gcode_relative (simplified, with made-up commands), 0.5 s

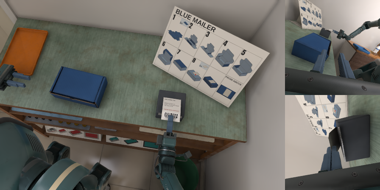R 453 -366 100, 95 31 0, 0 0 -100, 0. L 322 260 117, 24 -97 0, -95 -23 22, 30. Base. Camera 146 -380 984, 36 17 -92, 44 -90 1

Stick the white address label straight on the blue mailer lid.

T1 G91 G1 X-1.8 Y1.5 Z21.3 A0.0 B0.0 C0.0 S0.3
